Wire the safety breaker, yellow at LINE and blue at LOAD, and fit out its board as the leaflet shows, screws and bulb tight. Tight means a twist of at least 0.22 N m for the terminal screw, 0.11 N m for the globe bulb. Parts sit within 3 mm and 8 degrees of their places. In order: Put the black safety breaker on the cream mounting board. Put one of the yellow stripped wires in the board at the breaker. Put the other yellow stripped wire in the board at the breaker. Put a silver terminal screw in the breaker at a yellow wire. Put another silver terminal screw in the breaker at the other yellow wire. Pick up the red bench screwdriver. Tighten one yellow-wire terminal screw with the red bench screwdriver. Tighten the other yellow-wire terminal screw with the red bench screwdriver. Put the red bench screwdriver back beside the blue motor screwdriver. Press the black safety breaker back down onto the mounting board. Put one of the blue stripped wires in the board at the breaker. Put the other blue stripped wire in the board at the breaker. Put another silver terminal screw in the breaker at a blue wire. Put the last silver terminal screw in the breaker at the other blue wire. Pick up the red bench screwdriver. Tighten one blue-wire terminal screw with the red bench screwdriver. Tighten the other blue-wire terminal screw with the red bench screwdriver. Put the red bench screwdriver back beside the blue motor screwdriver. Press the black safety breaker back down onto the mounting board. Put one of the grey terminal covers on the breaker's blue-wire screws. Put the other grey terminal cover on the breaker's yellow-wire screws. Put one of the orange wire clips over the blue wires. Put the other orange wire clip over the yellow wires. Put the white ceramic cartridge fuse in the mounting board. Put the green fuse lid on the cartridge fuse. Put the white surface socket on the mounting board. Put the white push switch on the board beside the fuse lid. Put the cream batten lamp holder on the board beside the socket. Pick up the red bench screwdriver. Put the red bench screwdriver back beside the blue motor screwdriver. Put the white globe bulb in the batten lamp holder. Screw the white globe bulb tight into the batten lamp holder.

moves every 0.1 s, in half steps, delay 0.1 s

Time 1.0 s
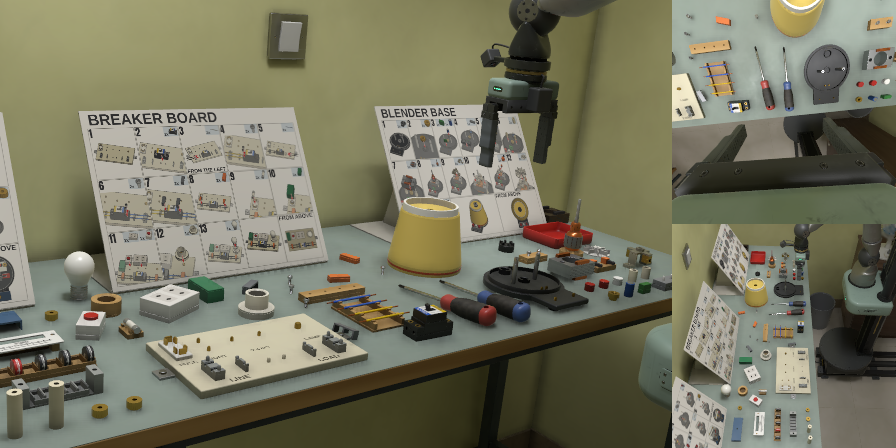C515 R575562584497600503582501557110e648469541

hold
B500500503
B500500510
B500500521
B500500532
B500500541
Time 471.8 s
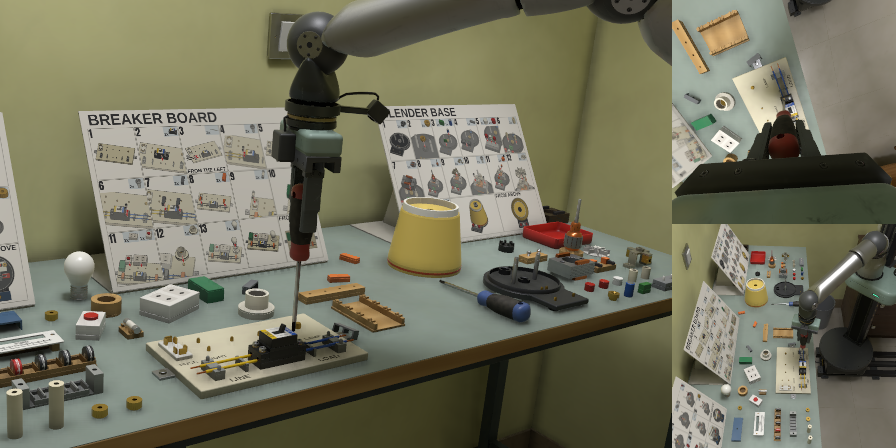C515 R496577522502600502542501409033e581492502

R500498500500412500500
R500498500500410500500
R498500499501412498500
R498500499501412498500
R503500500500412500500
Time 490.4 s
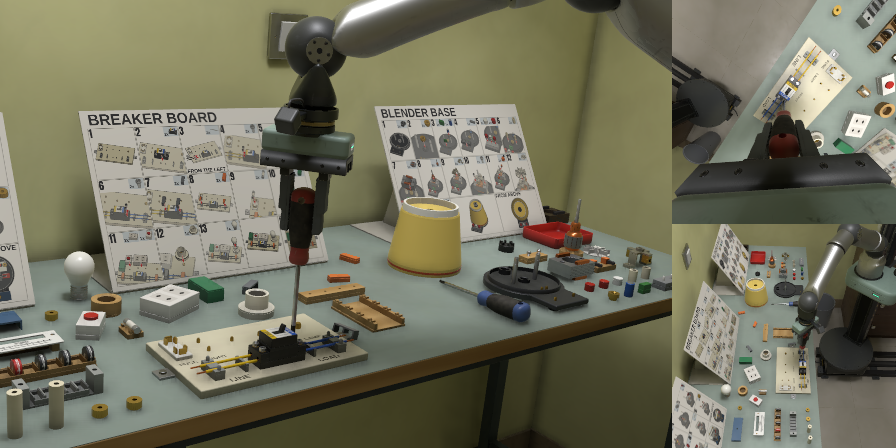C515 R496578521499600496403500525031e581490530

R500508500500556500500
R500510497503556500500
R498510499501558498500
R500508500500558500500
R500508500500558500500
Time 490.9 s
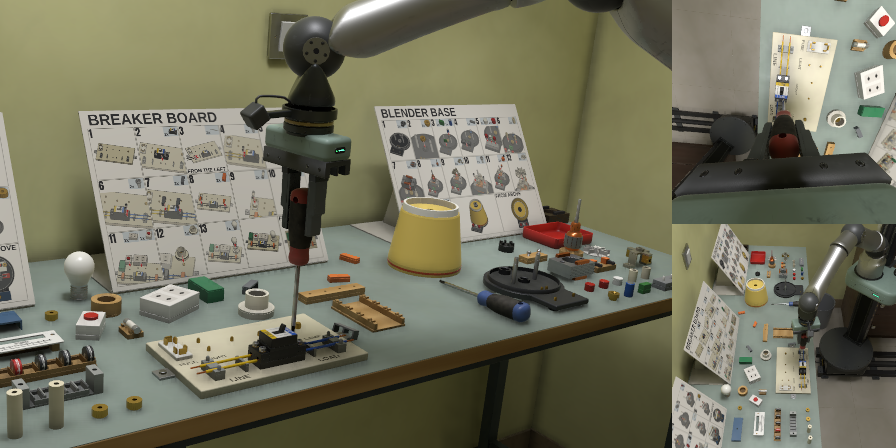C515 R496578521498600498430501572031e581490526

R500510500500558500500
R500510500500558500500
R500508500500558500500
R500508500500556500500
R502510501500556500500
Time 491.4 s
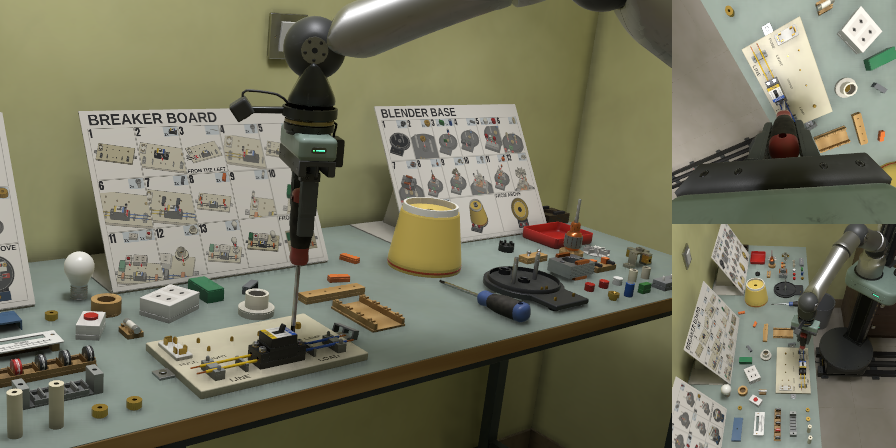C515 R495578521497600499477501597031e581489523

R500510500500558500500
R498510499501558498500
R498510499501558498500
R502510501500558500500
R502510497502558501500
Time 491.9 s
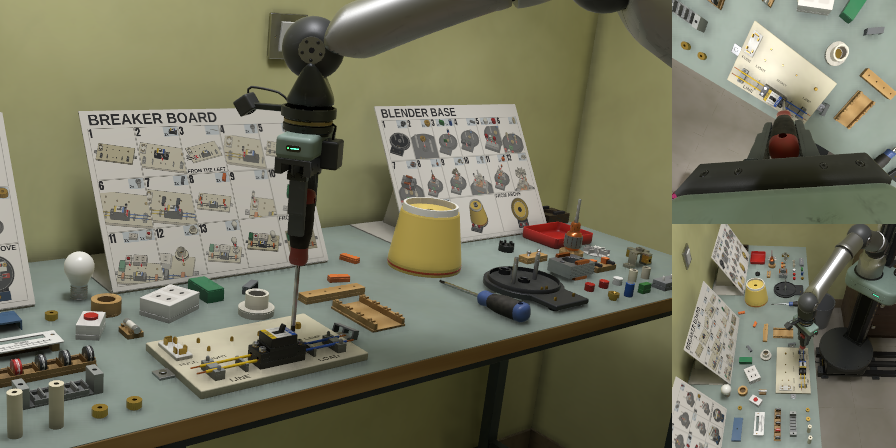C515 R495578521497600500531501595031e580490519

R502510501500558500500
R502510501500558500500
R500510500500558500500
R498510499501556498500
R498510499501556498500
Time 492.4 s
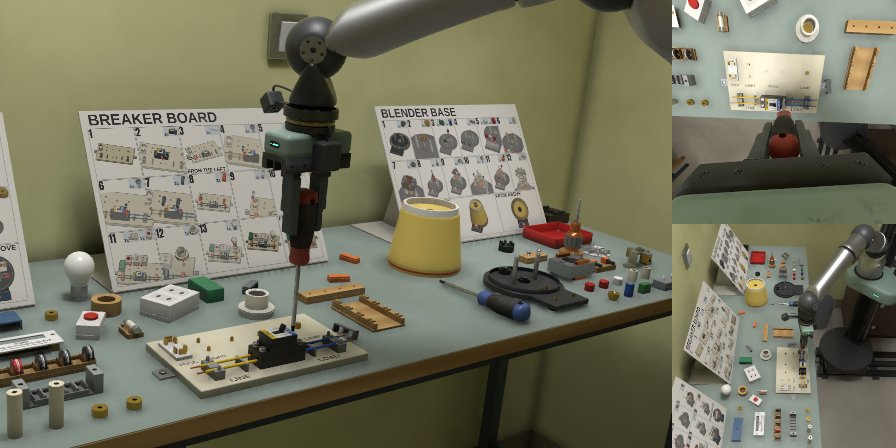C515 R495578522497600502576501565031e581489515

R502510501500558500500
R502508501500558500500
R503510500500558500500
R498510499501558498500
R500510497501558498500
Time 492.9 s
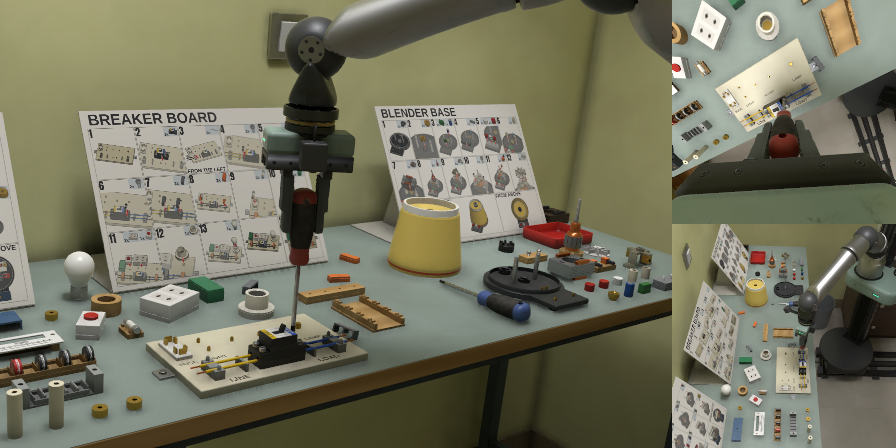C515 R495578522498600503597501522031e581490512

R503510500500558500500
R500510500500558500500
R500510503498558499500
R503510500500556500500
R503510500500558500500
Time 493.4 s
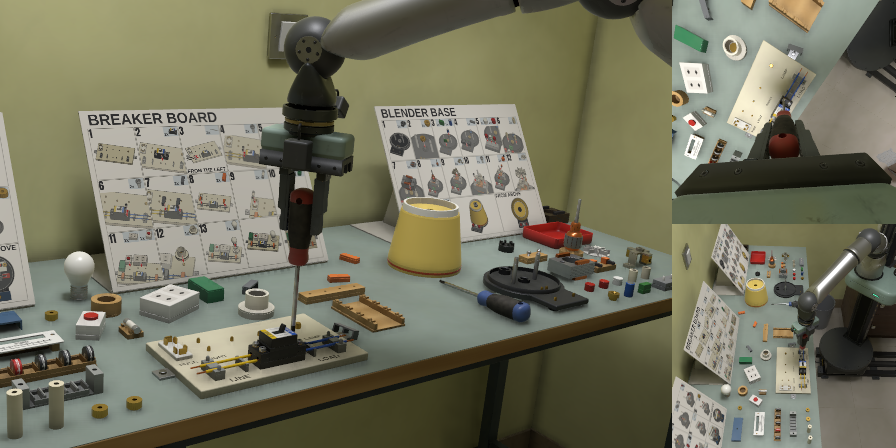C515 R496578522500600502593501463031e580491508

R500510497501558498500
R497510500500558497500
R501510498500558500500
R503510500500558500500
R503510500500558500500
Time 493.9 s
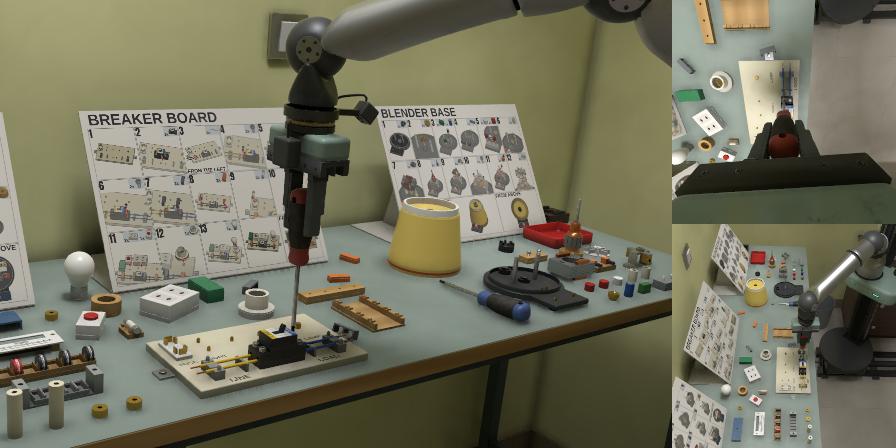C515 R496578522501600502565500424031e580492504

R497504500500544497500
R500500497501518498500
R502498501500498500500
R500498500500492500500
R498498499501494498500
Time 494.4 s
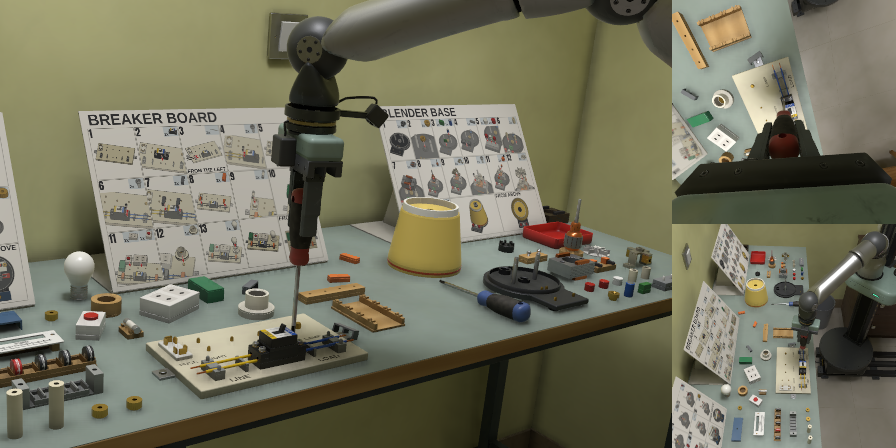C515 R496578522502600501542500409031e581492502

R500496497501496498500
R500494500
hold
R500498500
hold
R500498500
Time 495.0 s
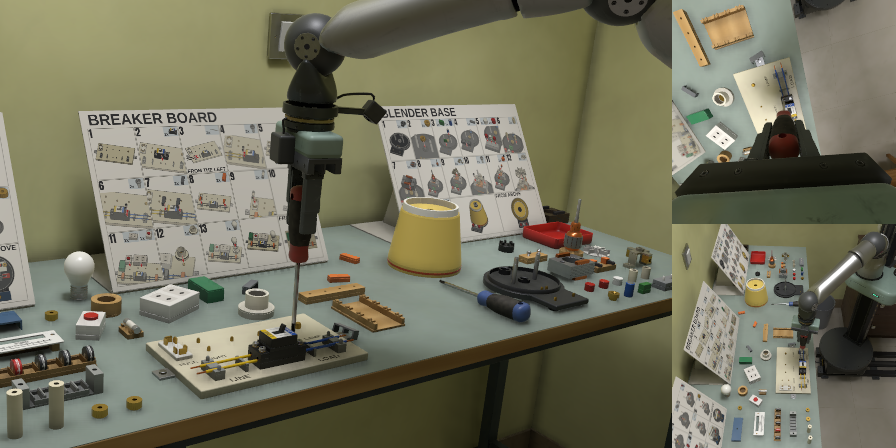C515 R496577522503600502544501410031e580493503

hold
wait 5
R500500500500482500500
R500500500500448500500
R500498500500422500500
R501498498500412500500
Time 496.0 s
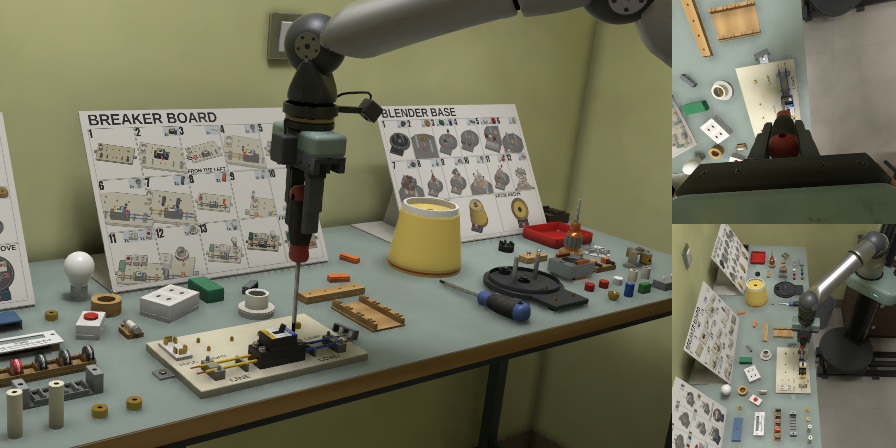C515 R496577522502600502560501420031e580492504

R501498498500412500500
R503500500500412500500
R502500501500410500500
R499500502498410499500
R498498503498412499500
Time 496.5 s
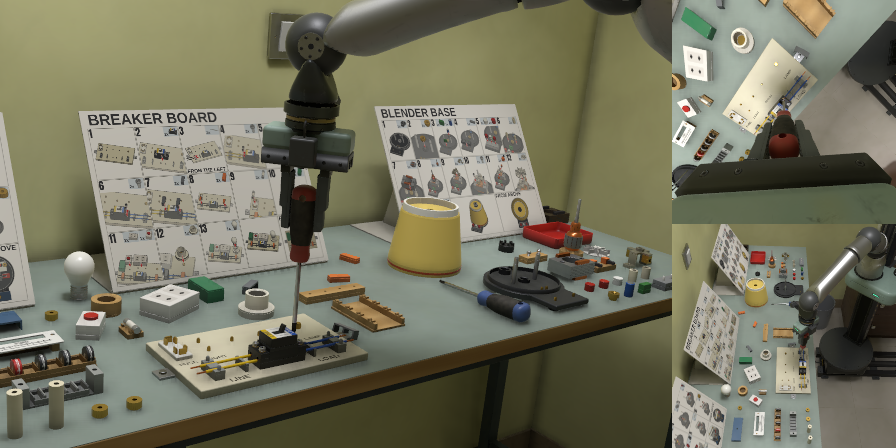C515 R496577522499600503600501492031e581490509

R500500500500412500500
R500498497500410500500
R500498500500410500500
R499500502500412500500
R500500500500412500500
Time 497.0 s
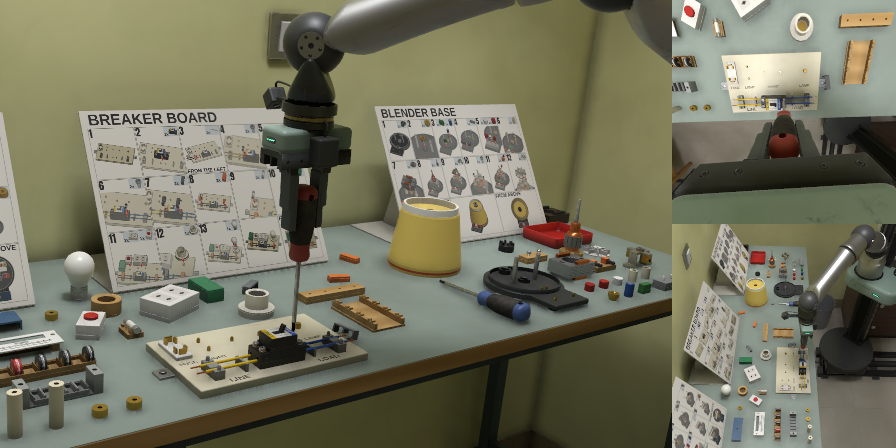C515 R495577521498600502577500564031e581489515

R500500500500412500500
R502500501500412500500
R502500501500412500500
R500500500500410500500
R500500500500410500500
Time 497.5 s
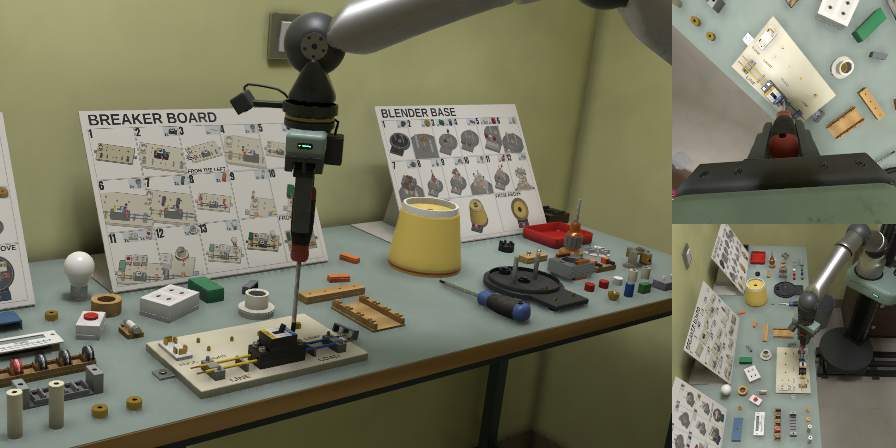C515 R495577521497600499495500600031e581489521

R500500500500412500500
R500500500500412500500
R499500502500412500500
R500500500500410500500
R500500500500410500500
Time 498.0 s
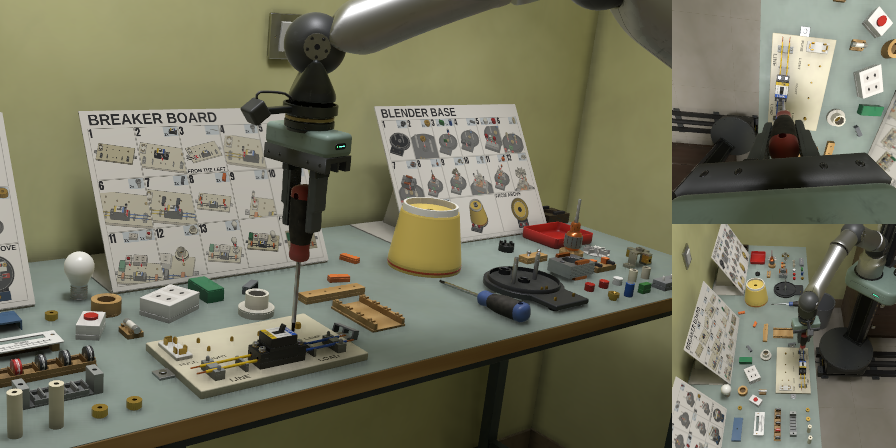C515 R496577521498600497427500568031e581489527

R500500500500412500500
R500498500500412500500
R498498499500410500500
R498500499500410500500
R499500502500430500500
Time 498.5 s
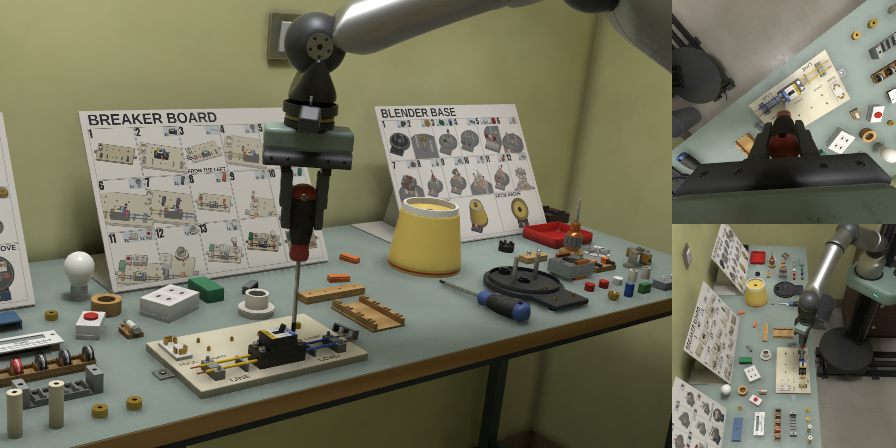C515 R496577521501600497402501481031e581490532

R503500502499464502500
hold
hold
hold
hold
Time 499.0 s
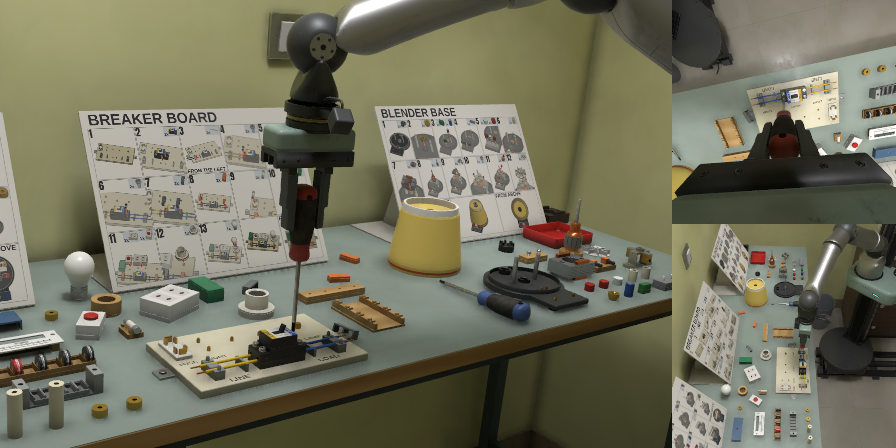C515 R497577522501600497413500450031e581490535

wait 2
R500502500
R500506500
R500506500
R500506500
R500506500
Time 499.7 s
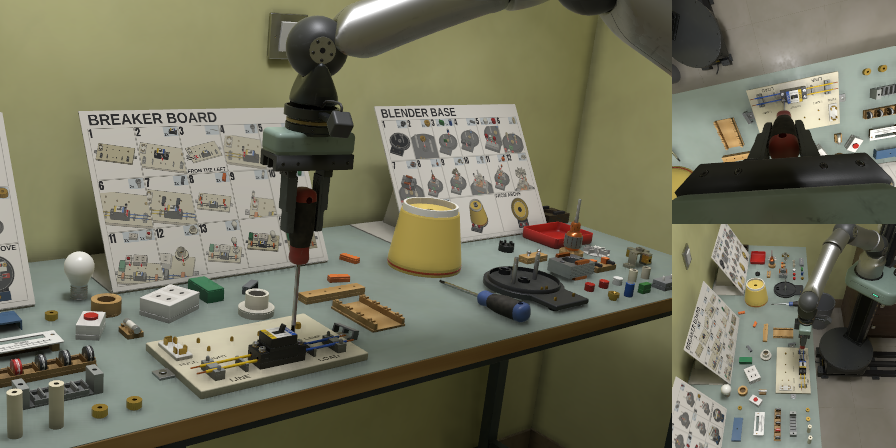C515 R497578521501600497413500450031e581491535

R500506500
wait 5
R499506502
R499508502
hold
R500508500
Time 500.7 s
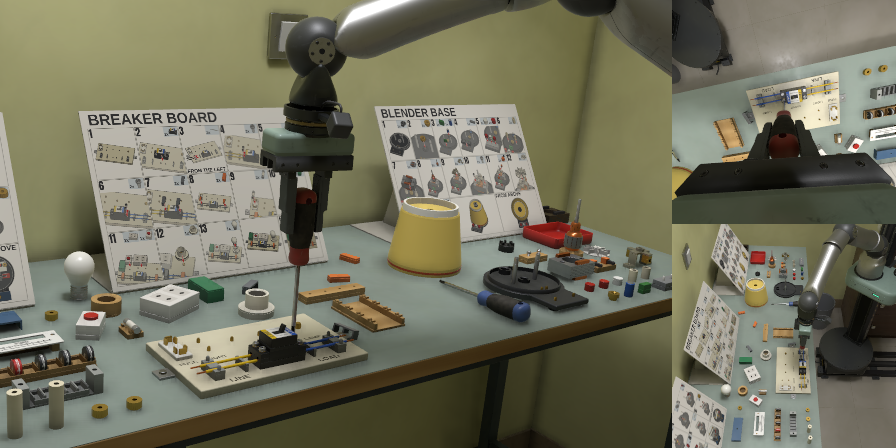C515 R497578522502600497413500450031e581491535

R501510498502510501500
R501510498502534501500
R500508500500550500500
R500510500500556500500
R500510500500558500500
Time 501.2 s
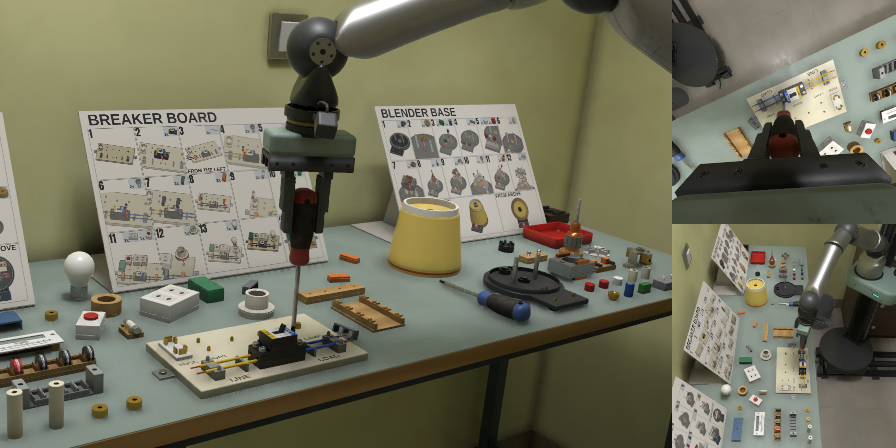C515 R497578521501600497403500475031e581490533

R500508500500558500500
R502508501500558500500
R502510501500558500500
R498508499501558498500
R497508500500558497500
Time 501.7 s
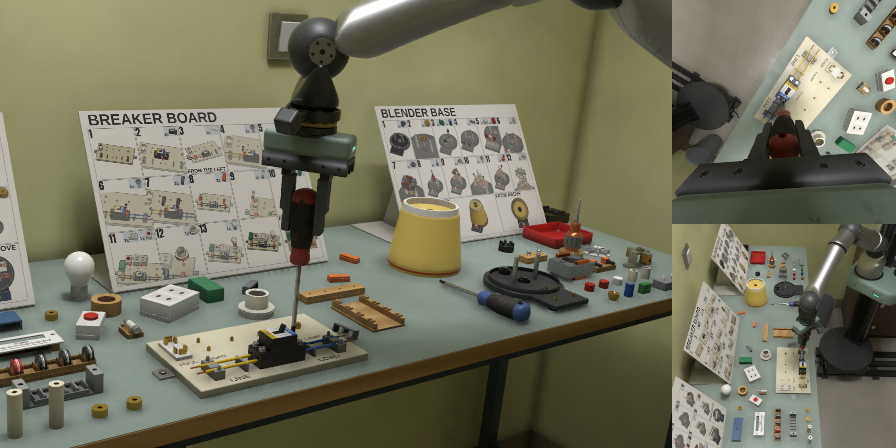C515 R497578521499600497403499524031e581489530

R502510501500558500500
R502510501500558500500
R502508501500556500500
R498508499501556498500
R502510501500558500500
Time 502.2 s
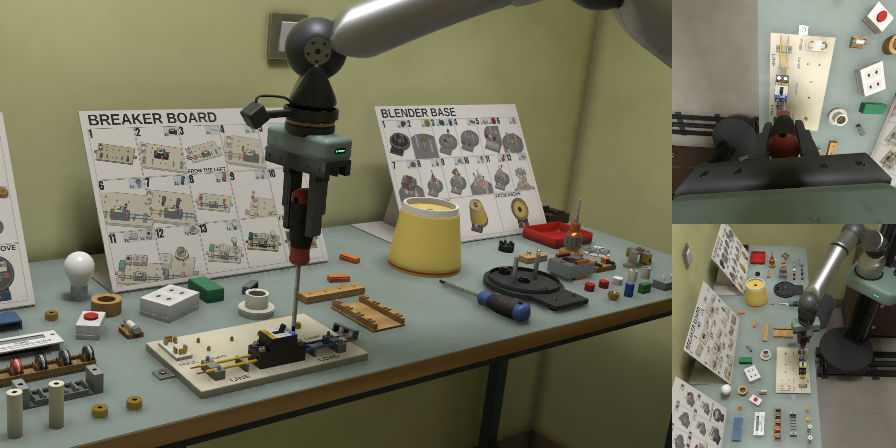C515 R496578521498600497433500574031e581489526

R502510501500558500500
R502510501500558500500
R498510499501558498500
R498510499501558498500
R502510501500558500500
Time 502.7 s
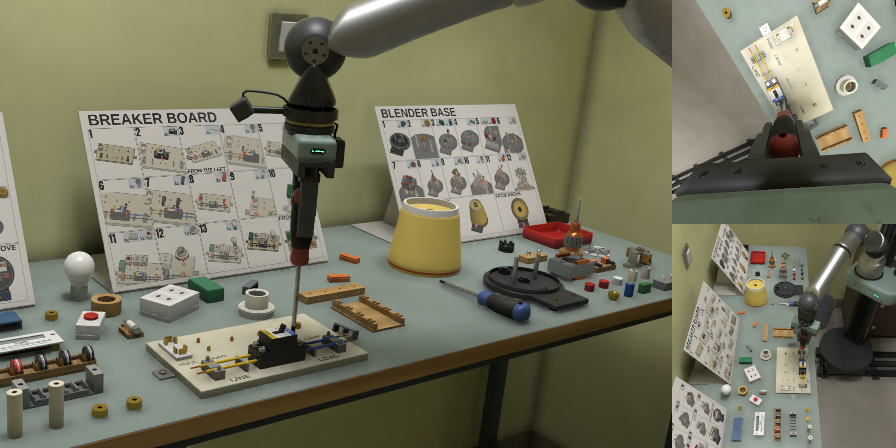C515 R496578521497600499481500598031e581489522

R502510501500558500500
R502510501500558500500
R498510499501558498500
R498510499501558498500
R502510501500556500500
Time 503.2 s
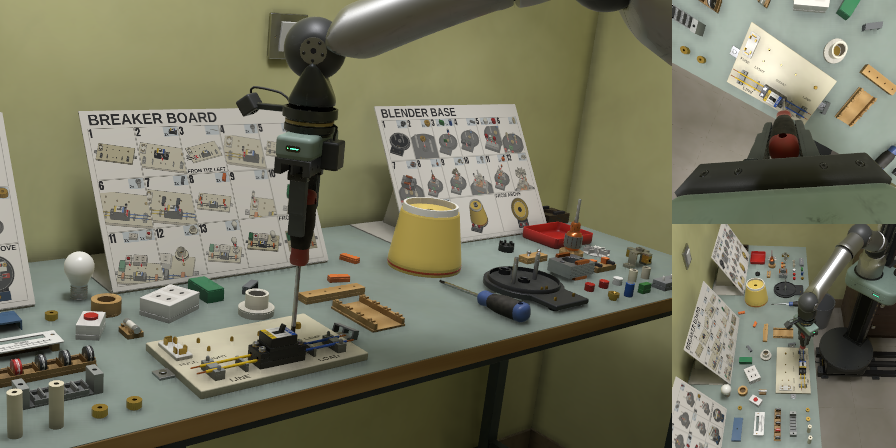C515 R495578521497600501535500594031e581489518

R502510501500558500500
R502510501500558500500
R500508500501558498500
R502510501500558500500
R502510501500558500500
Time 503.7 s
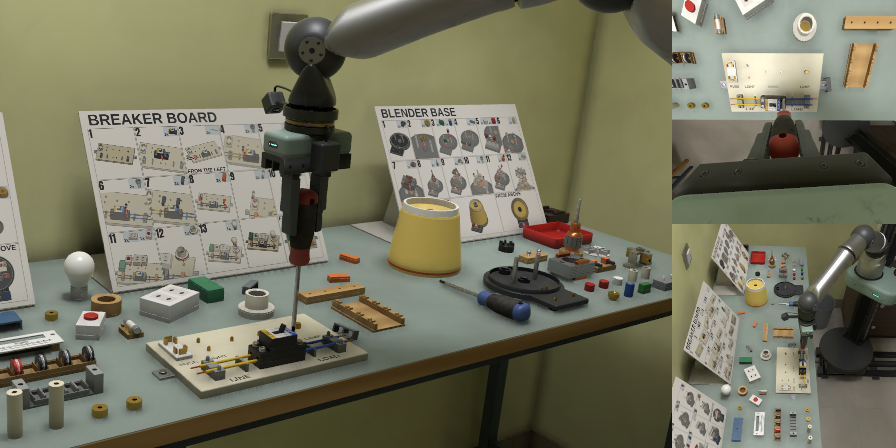C515 R495578522497600502578501562031e581490515

R500510500501558498500
R500510500501556498500
R500510500501556498500
R502508501500558500500
R500510500501558498500
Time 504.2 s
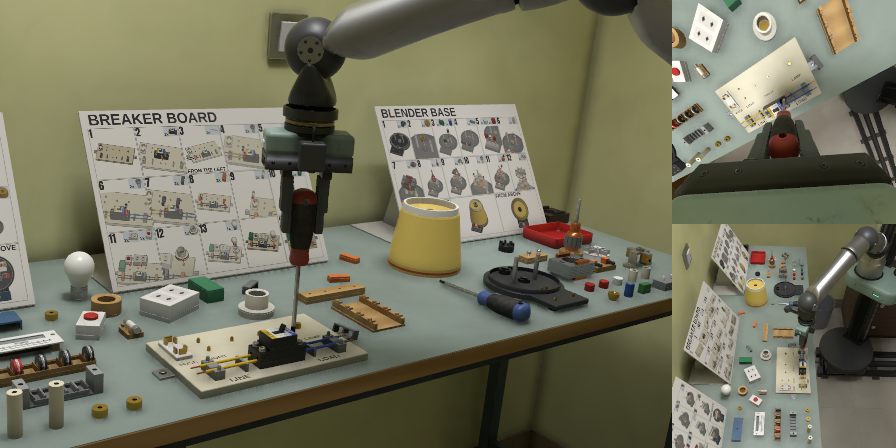C515 R495578522499600502599501514031e580490511

R500510500501558498500
R502510501500558500500
R502510501500558500500
R500510500501558498500
R500510500501558498500
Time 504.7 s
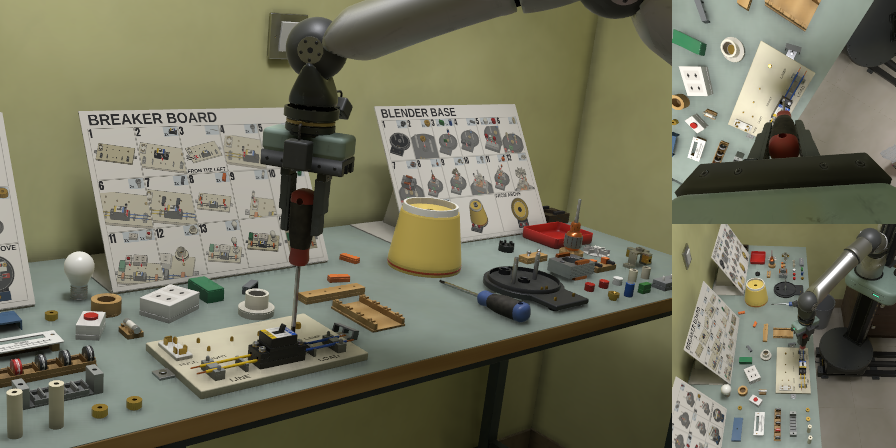C515 R496578522500600502592501460031e580491508

R502510501500558500500
R502510501500558500500
R500510500501558498500
R500510500501558498500
R500504500501544498500
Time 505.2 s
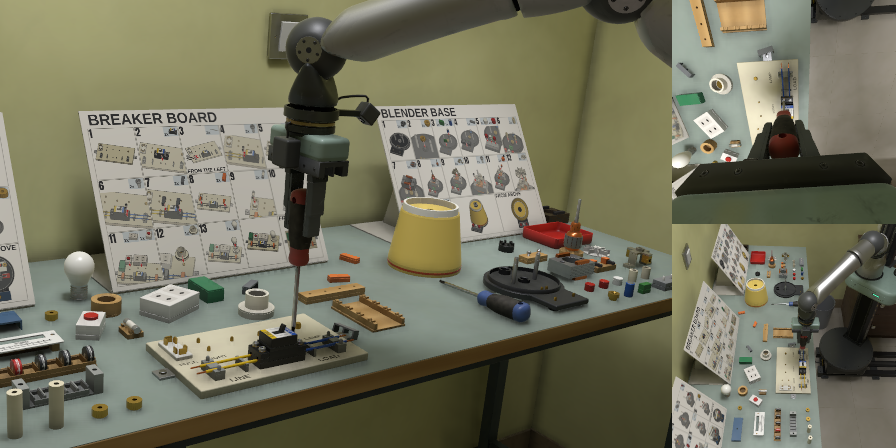C515 R496578522502600502558500418031e580492504

R501498498
R503498500500500500500
R502498501500492500500
R500498500501492498500
R498496499
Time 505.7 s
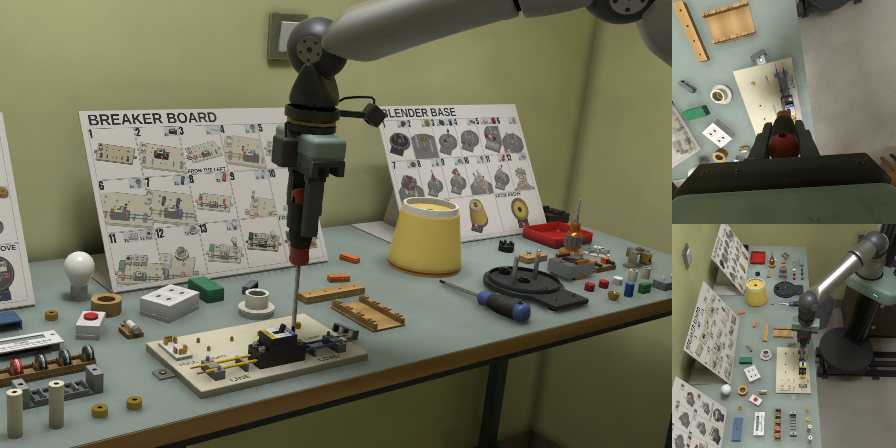C515 R496578522502600501549500413031e581492503

R501494498
R500494500
R500496500
hold
hold
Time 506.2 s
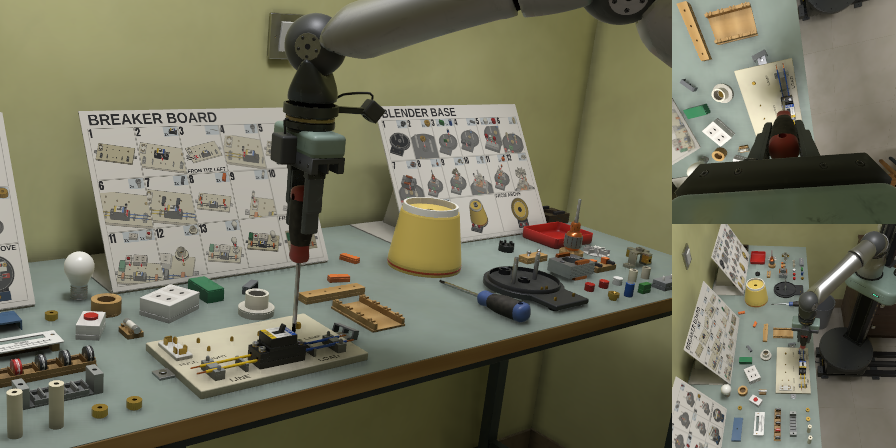C515 R496577522503600502550501413031e580492503

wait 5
R500500500500482500500
R502500501500448500500
R502500501500422500500
R502498501500412500500
R501498498500412500500
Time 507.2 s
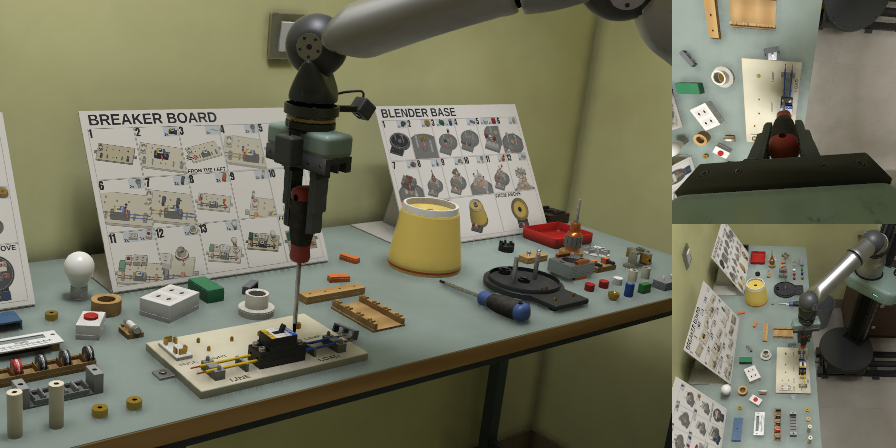C515 R496577522502600503577501436031e581491505

R501500498500412500500
R500500500500412500500
R500498503500410500500
R499498502498410499500
R499500502498412499500
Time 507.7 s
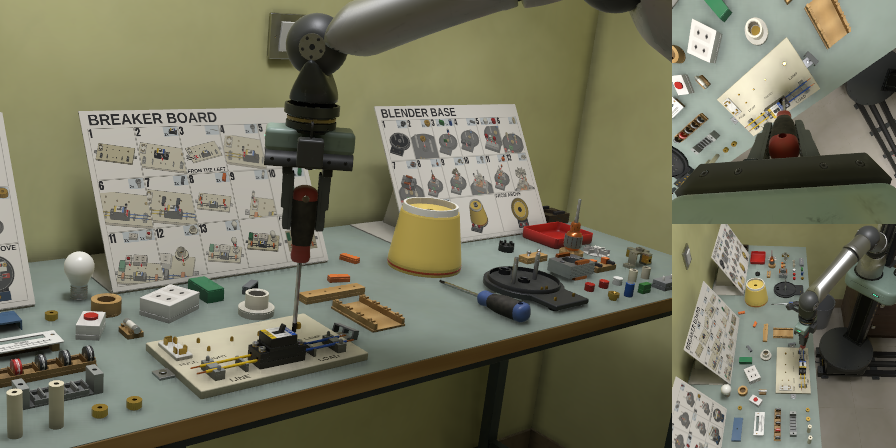C515 R496577522499600503600501507031e581489511

R500502500500412500500
R501500498502412501500
R500500500500412500500
R502500501500410500500
R500500503500410500500
